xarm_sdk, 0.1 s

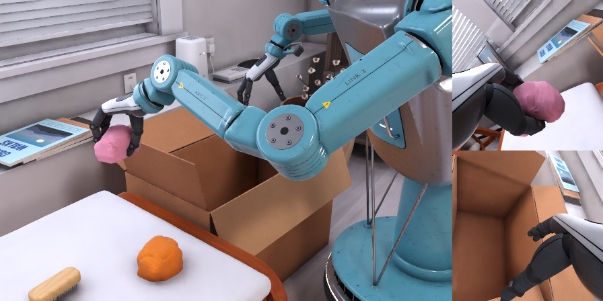R 328 -414 567, -18 0 -98, 98 0 -18, 96, tips 15 -12 123, 21 106 124, 4 106 125. L 723 -51 607, 23 -11 -97, -86 44 -25, 40, tips 15 -16 124, 21 -70 125, 4 -71 125. Camera 617 868 989, -13 -91 -40, -99 14 0
right.set_servo_cartesian([328.2, -413.8, 567.4, -169.7, 0.1, 90.1])
right.set_gripper_position(850)
right.move_thumb(15.0, -11.9, 123.1)
right.move_index(21.2, 105.6, 124.3)
right.move_middle(4.0, 106.2, 125.3)
left.set_servo_cartesian([722.7, -50.6, 606.7, -165.3, 0.4, -116.9])
left.set_gripper_position(350)
left.move_thumb(15.2, -16.0, 124.0)
left.move_index(21.1, -70.0, 125.4)
left.move_middle(4.3, -71.1, 125.3)

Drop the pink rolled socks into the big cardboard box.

right.set_servo_cartesian([328.2, -413.8, 567.3, -169.7, 0.0, 90.1])
left.set_servo_cartesian([697.2, -72.4, 621.6, -165.8, 0.2, -117.9])
left.set_gripper_position(207)
left.move_thumb(16.2, -30.0, 122.0)
left.move_index(20.9, -61.9, 123.9)
left.move_middle(4.3, -64.3, 123.3)
